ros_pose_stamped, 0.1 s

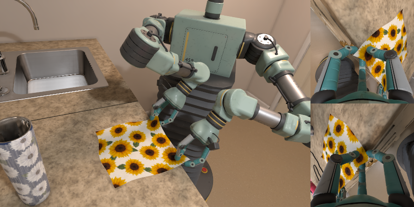R 326 -99 18, 46 -47 -75, -54 53 -66, 21, tips 0 -17 147, 17 10 147, -17 9 147. L 474 48 18, 41 -40 -82, 58 -58 58, 26, tips 0 21 147, 18 -10 147, -18 -10 147. Camera 947 63 547, -79 -22 -58, -33 94 10
right_pose: {position: {x: 0.3264, y: -0.0989, z: 0.0180}, orientation: {x: -0.359, y: 0.865, z: -0.325, w: 0.132}}
right_gripper: {position: 0.0208}
right_thumb: {thumb_x: 0.0000, thumb_y: -0.0168, thumb_z: 0.1467}
right_index: {index_x: 0.0168, index_y: 0.0096, index_z: 0.1466}
right_middle: {middle_x: -0.0166, middle_y: 0.0094, middle_z: 0.1468}
left_pose: {position: {x: 0.4745, y: 0.0477, z: 0.0180}, orientation: {x: 0.880, y: 0.366, z: 0.117, w: 0.278}}
left_gripper: {position: 0.0257}
left_thumb: {thumb_x: 0.0000, thumb_y: 0.0208, thumb_z: 0.1467}
left_index: {index_x: 0.0181, index_y: -0.0104, index_z: 0.1468}
left_middle: {middle_x: -0.0181, middle_y: -0.0102, middle_z: 0.1468}

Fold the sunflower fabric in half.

right_pose: {position: {x: 0.3259, y: -0.0976, z: 0.0187}, orientation: {x: -0.359, y: 0.865, z: -0.325, w: 0.132}}
right_gripper: {position: 0.0118}
right_thumb: {thumb_x: 0.0000, thumb_y: -0.0117, thumb_z: 0.1467}
right_index: {index_x: 0.0134, index_y: 0.0078, index_z: 0.1465}
right_middle: {middle_x: -0.0116, middle_y: 0.0064, middle_z: 0.1468}
left_pose: {position: {x: 0.4736, y: 0.0485, z: 0.0191}, orientation: {x: 0.880, y: 0.366, z: 0.117, w: 0.278}}
left_gripper: {position: 0.0165}
left_thumb: {thumb_x: 0.0000, thumb_y: 0.0158, thumb_z: 0.1465}
left_index: {index_x: 0.0135, index_y: -0.0078, index_z: 0.1467}
left_middle: {middle_x: -0.0135, middle_y: -0.0076, middle_z: 0.1467}
